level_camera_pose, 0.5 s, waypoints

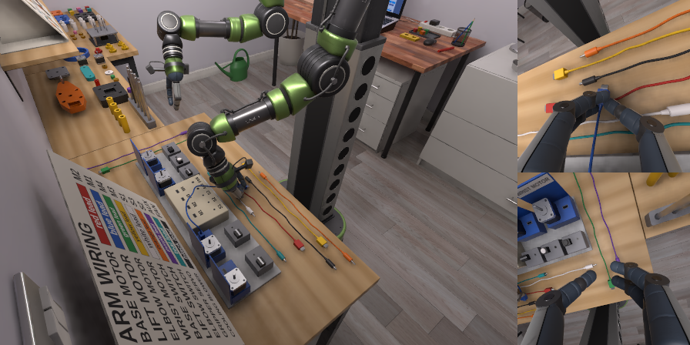R -275 548 901, -11 98 -14, -39 8 92, 20, tips 0 -19 146, 12 18 147, -12 18 147. L -44 678 639, 31 83 46, 30 37 -88, 0, tips 0 8 144, 12 0 144, -12 -14 147. Base. Camera 1502, 1 70 72, 100 -2 0
R431637475489598486461508592020t500500500i500500500m500500500 L489669410531583546530537412000t500500500i500500500m500500500 B500500500

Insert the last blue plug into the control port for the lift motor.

L489665410531583546530537412000t500478487i500515492m500522490 B500501500
